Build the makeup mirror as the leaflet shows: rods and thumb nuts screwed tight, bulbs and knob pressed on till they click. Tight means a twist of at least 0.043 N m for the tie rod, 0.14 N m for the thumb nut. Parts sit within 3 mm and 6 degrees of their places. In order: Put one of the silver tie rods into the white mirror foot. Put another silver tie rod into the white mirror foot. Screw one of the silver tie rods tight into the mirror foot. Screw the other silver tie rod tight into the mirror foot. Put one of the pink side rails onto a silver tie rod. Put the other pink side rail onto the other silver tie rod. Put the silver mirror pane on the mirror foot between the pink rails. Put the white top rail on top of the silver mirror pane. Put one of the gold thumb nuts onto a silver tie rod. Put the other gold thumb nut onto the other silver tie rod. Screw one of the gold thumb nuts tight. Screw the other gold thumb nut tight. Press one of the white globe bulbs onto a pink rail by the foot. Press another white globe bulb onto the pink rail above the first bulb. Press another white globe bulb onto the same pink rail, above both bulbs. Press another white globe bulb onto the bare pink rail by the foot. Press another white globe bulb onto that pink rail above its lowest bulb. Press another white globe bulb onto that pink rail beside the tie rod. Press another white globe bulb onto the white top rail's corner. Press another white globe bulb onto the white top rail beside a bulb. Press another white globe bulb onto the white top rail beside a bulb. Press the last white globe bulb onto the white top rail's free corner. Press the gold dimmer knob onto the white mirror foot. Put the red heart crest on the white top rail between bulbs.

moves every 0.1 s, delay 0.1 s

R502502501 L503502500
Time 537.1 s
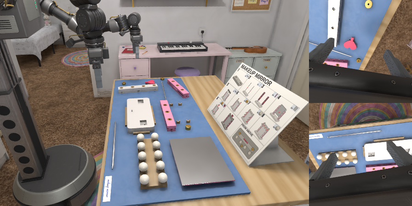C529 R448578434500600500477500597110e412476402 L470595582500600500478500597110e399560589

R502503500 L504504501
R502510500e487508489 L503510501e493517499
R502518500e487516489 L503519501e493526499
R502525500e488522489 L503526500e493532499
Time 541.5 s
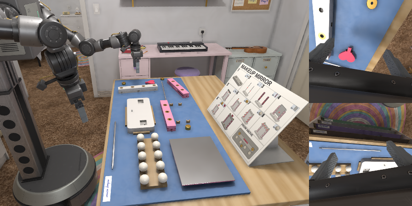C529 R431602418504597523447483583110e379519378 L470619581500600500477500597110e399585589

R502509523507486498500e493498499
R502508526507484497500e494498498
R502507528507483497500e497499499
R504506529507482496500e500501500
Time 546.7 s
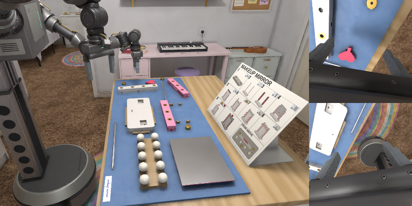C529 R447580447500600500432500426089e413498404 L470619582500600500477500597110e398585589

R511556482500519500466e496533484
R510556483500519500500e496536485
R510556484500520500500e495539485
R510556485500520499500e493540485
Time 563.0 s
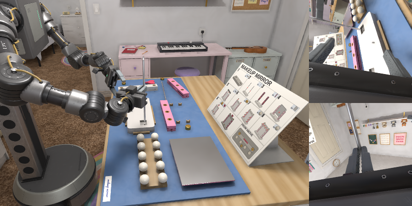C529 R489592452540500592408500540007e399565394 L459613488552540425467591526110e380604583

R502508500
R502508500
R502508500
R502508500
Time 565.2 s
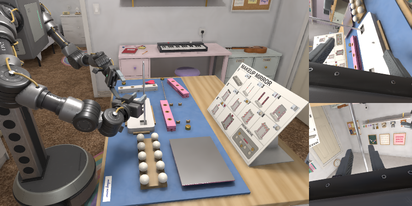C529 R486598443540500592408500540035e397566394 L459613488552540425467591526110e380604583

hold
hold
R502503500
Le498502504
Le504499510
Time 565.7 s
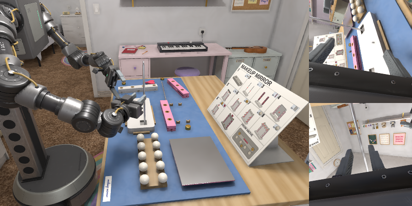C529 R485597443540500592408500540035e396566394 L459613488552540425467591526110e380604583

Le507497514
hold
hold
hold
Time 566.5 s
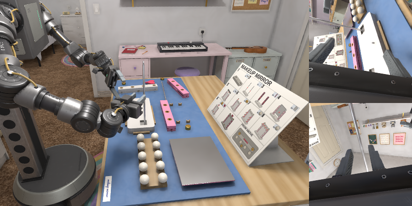C529 R485597442540500591409500540035e396566393 L459613488552540425467591526110e384602586

R503504497 L503503498 B521499453
B525499442
R503504497 B528498435
L501501499 B531498430
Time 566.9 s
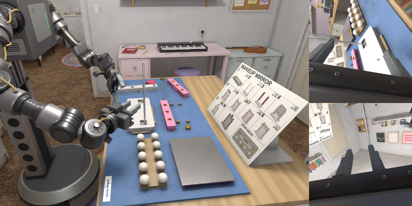C529 R480597422552500585415500552035e385566385 L460613470541540418471591530110e399602578

R502503498 B531498430
R502503499 B530498431
B529498433
B526498443
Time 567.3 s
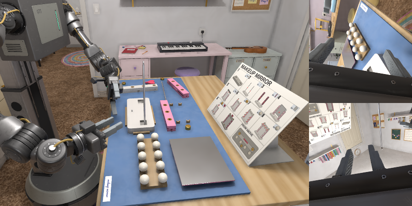C529 R467598391569500572428499569035e366566376 L458613443523540411478591536110e421602562

B521499456
R503502500 B515499468
B508500482
R502501501 L501501502
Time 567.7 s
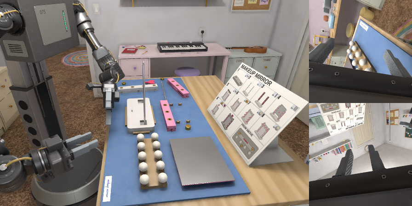C529 R455598372579500561439499579035e353566372 L454613425510541409484591539110e435602548

R502502500
hold
R503503498 L503502499
hold
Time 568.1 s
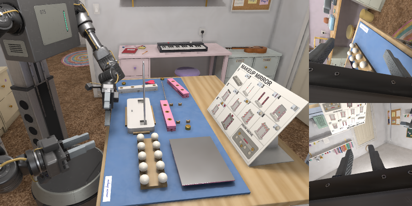C529 R454597371580500560440500580035e352566372 L453612424509540409484591539110e436602547

hold
hold
R502502499 L505502506502503495460
L510502512504507488460
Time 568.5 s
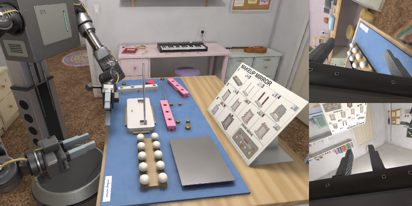C529 R454597371580500560440499580035e352566372 L453613424509540409484591539110e436602547

L516503518507512481460
L520504522508515476460
R502502499 L522505525509516474460
L522505526510517474466
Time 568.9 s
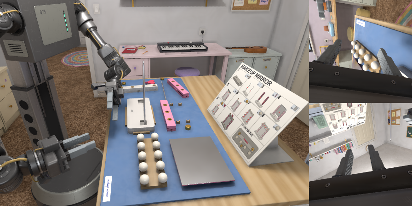C529 R454597371580500560440499580035e352566372 L459613431506546411513588547074e445597552

L522503527510518474500
L522504527510518474500e530476522
L522504527509518474500
L522503527509519475500
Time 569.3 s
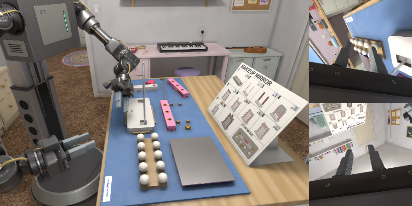C529 R454597371580500560440500580035e352566372 L467614442505556417555568549040e457588560

L522504527509520476500
L524504527510521476500
L524504527510521477500
L523503527509522477500
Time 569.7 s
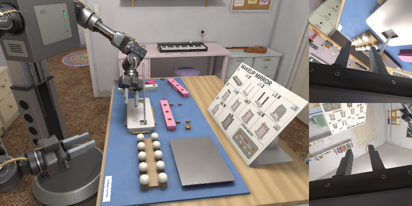C529 R454597372580500560440500580035e352566372 L476615454504565424586536536040e467578567

L523504527509523478500
L523503527509523478500
L523503526509523479500
L524504527509524479500e513471516
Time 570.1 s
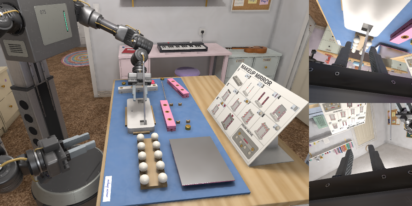C529 R454597372580500560440500580035e352566372 L484615466503573432600502508040e473568573

L524504527509525480500
L523503527509525481500
L522503527509525481500
L522502528509526482500
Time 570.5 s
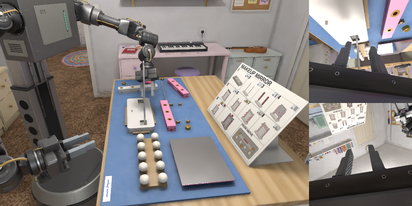C529 R454597371580500560440500580035e352566372 L493616477503580440593475472040e477557577

L521504528509528483500
L519506528509528485500
L516509529509528486500
L515510530508528486500
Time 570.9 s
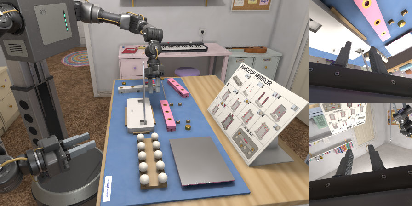C529 R454597371580500560440500580035e352566372 L501617489502586449566461436040e480548579

L512511532508529487500
L510512533508530488500
L509513534508530488500
L508514533508530489500
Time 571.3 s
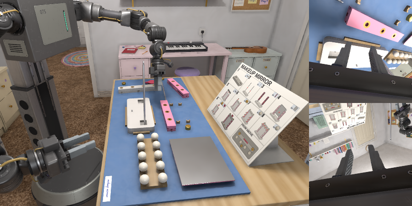C529 R454597372580500560440500580035e352566372 L505620503501591459526460412040e481543582

L508513532508531490500
L509514532508531490500e502481514
L510513533508530491500e501481515
L510513534508531491500
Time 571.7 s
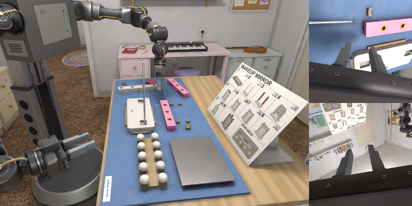C529 R454597371580500560440500580035e352566372 L508625516499595469480470407040e481539585

L509513534507531492500
L507513533507532493500
L507513532507532495500
L508513532508532496500
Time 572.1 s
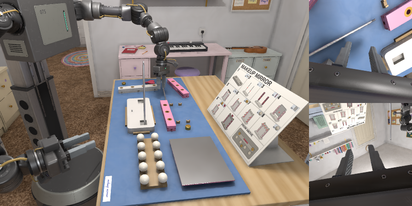C529 R454597372580500560440500580035e352566372 L511629531500598480438484423040e482535588

L508514532508532496500
L509514532508532496500
L509514532507531497500e501493513
L509513531507530498500e499498516
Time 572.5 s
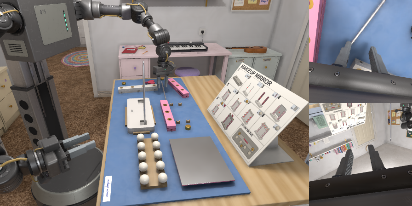C529 R454597371580500560440499580035e352566372 L513634544499600491409495458040e482533588

L508510525506524498500e499500518
L506507518505517499500e499498516
L505504509503509499500e499494514
L503504503e501492511
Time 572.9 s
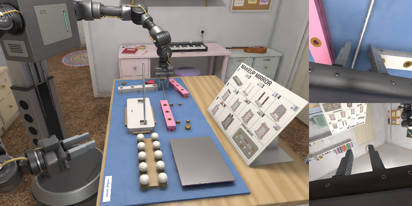C529 R454597372580500560440500580035e352566372 L515637555500600499400500492040e481535590

hold
L502502499
hold
L503506500500500500484
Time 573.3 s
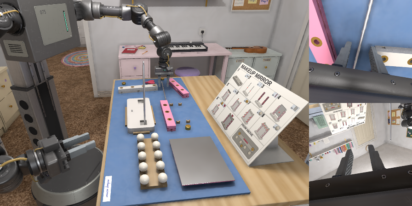C529 R454597371580500560440500580035e352566372 L515638556501600500400501494040e481535590

L503513500
L503517501500500501500
L502517502
L503514502
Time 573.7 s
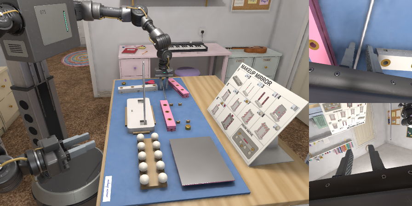C529 R454597371580500560440500580035e352566372 L515642556500600500400500494024e481538589

hold
L502504500500500500476
L502503500
hold
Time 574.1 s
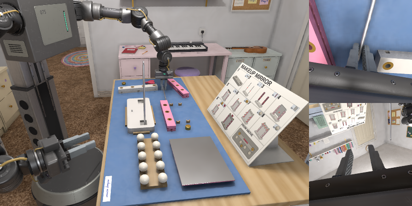C529 R454597372580500560440500580035e352566372 L515644556500600500400500494007e481540588

hold
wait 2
R502505510502501503540 L502492499
R502508524505502505540 L501480498499499500500
R501510539508503508540 L498471492495498498500
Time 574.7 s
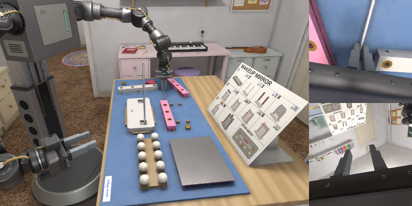C529 R454598375580501559441496580047e351566372 L515641556500600500400500494006e481539589

R501512549510505510540 L494469486490496495500
R502512555510505512540 L490470478483494492500
R502513558511505512527 L488471472478492490500
R502514557511505512500 L487471469475491488500
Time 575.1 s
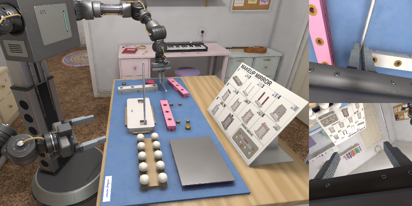C529 R454602395584505555448477582105e342568373 L512628549510598483401508487006e480531602

R502515557511505512500e486502503 L487470469474490488500
R501516557511505512500e490505504 L484468468473490488500
R500516556511505512500 L483468467473491488500
R500516555511506512500 L482471468473492488500
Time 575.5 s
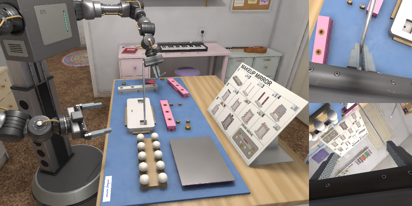C529 R454607419586511549460456580110e340572376 L505615536531583453407517469006e474532621

R501515556512506511500 L483473468473493489500
R501515557512506511500 L482476467472494490500e483534522
R501514558512507510500 L481479465471494490500
R500514558511508510500 L479482466471495490500
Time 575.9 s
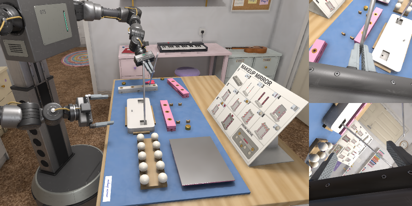C529 R454613443588517544475438574110e341584383 L497603523547554430413516453006e469543631

R500514558512507510500 L477484467472496491500
R501513559512507510500 L478487468473496491500
R501513559512507510500e501542550 L480491470475496492500
R501514557511507510500e499540556 L486500477479496493500
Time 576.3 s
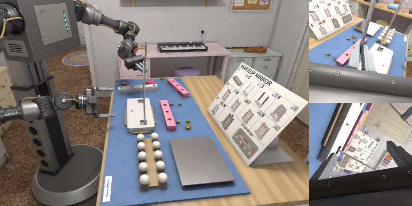C529 R453618467590523538493424564110e343601398 L487595509556518419417506444006e463567628

R501513554511507509500e496536559 L490509483484497495500
R500511544509506507500 L495517490
R500508532506504505500 L498520496497500498500
R500504516503502503500 L500519499
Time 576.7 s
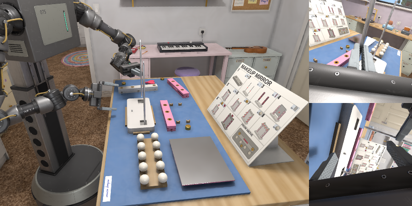C529 R453622488590529533508415553110e346615420 L484598504560500420420500440006e456585619

L500517498500500500500e494507500
L501511498
hold
R502502500
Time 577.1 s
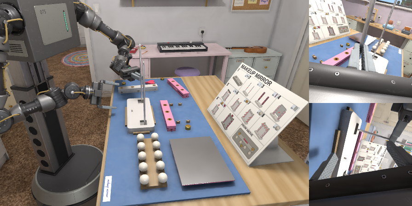C529 R453622490590530532510415551110e345618425 L483603504560500420420500440006e454588617

hold
hold
hold
L501503499
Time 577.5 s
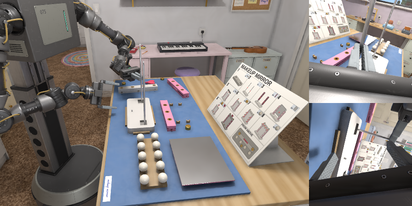C529 R453622490590530533510415551110e345618425 L483603504560500420420500440006e454588617

L501505499
L502506499
L502507499
L501507499
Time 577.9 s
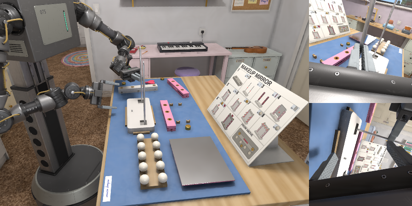C529 R453622490590530533510415551110e345618425 L483604504560500420420500440006e454588617

L501507500
L501507500
L501508500
L501507499
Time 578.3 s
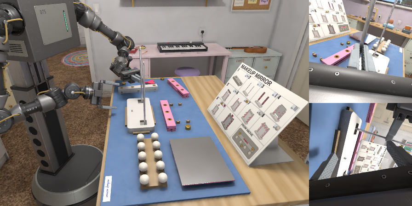C529 R453622490590530533510415551110e345618425 L483606504560500420420501440006e453589617

L501507499
L501507499
hold
hold
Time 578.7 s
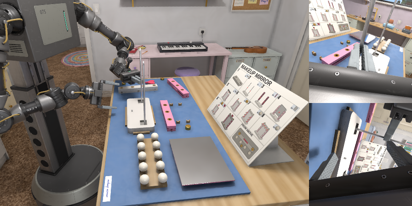C529 R453622490590530533510415551110e345618425 L483608504560499420420500440006e453590617

hold
R503498500495497497460 L501505500501500500528
R504494502488493494460 L500505500
R505489504482489490460 L500505501
R507487505477486488460 L499505502
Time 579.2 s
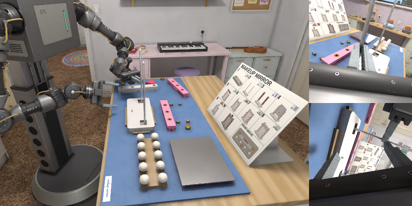C529 R453621491589529534504419558092e347617424 L483608504560499420420500440007e452590616

R506486507474485487460 L495502508
R505487508474485486467 L489502514
R504488509474485485500 L487502518
R503489508474485485500 L490502517499500501495
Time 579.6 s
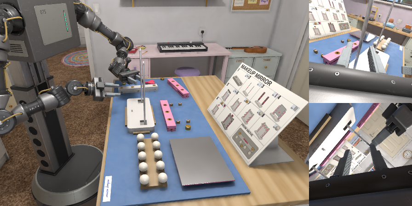C529 R455615493587526543476445580034e354614418 L480609507560500420420501440034e451590620

R503490508474485485500 L495502512498499507500
R503492507474485485500 L499504509496498514500e496497511
R503493506474486485500 L502504508495496522500
R502493506474486485500 L502505511493495528500
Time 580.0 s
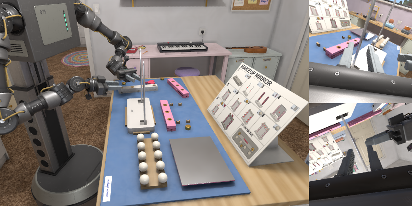C529 R456610497582524551451485586030e361611412 L477609513561504421421491439029e449589625

R501494506474486484500 L501505513492494532500
R501495506475486484500 L500505513492494532500
R500496505475486483500 L500505512492493532500e504484514
R501497504475486483500 L500506512493491532500e505482513
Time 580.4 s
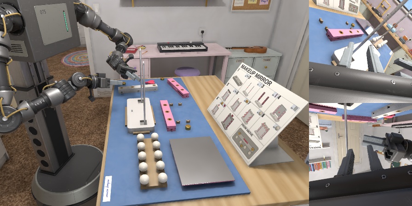C529 R456607500577526558437528572030e368607408 L477610518562521424438454436029e450584630

R501498504475486483500 L500506512493490531500e506481512
R501499503475486483500 L500505512493489531500
R500500503475486483500e512488490 L500505513493487531500
R501500502475486483500 L500504512493486530500
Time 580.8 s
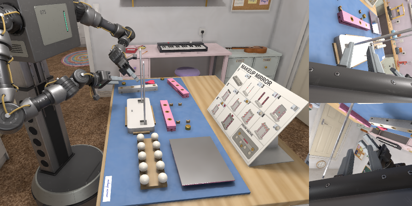C529 R456605501572529563437566541030e374602404 L476612523558540430474427437029e455574634

R501501501476486483500 L499504511494485529500
R500502500477486484500 L499504511494484529500
R500502500477486484500 L499504511495484528500
R501502500476486483500 L499504511496484527500e522450491
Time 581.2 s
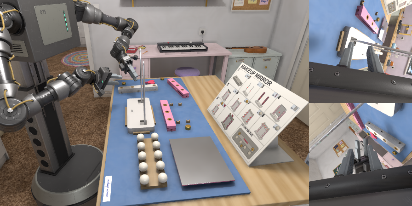C529 R455605502567534566452588503030e381597400 L475613528553557437519419444029e461560635

R501503499477485483500 L499504509497487523500
R501504498477485483500 L500504508498490518500
R502505498476484483500 L500503505499494511500
R502505498476484483500
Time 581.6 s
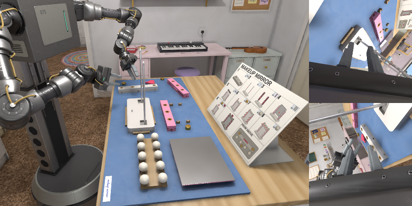C529 R455605502563540567478591465030e386592398 L474614533544569442554428456029e468544631

R502505497476484483500
R502505496476484483500
R503505495477483483500
R504505494477483483500
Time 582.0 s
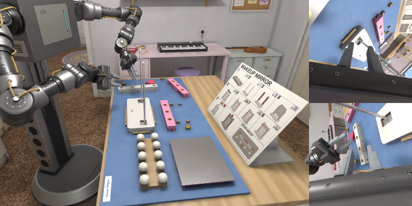C529 R455606501559548565512575435030e392586396 L474614533543570443557430457029e469542630

R504506493477483484500
R504507493477483484500
R504507492477482484500
R505506490476482484500
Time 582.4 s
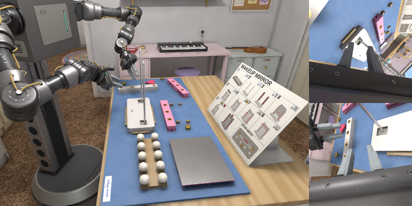C529 R456608498555555562544544422030e397581395 L474614533543570443557430457029e469542630

R506506489476482485500
R506507489476481485500e514480497
R506507489477481486500
R507506488477481486500
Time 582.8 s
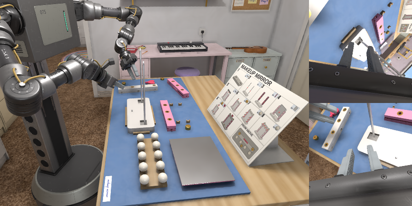C529 R458610494553563557570504429030e402575395 L474614533543570443557430457029e469542630

R508505486476481487500
R509505485476481487500
R510504484476481487500
R510503484476480488500
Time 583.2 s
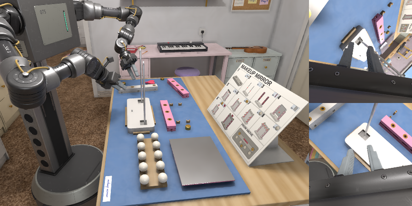C529 R461611489552570549584468455030e407568394 L474614533543570443557430457029e469542630

R510502482476480489500
R511502481475480489500
R512500480475480489500
R512499480475480490500
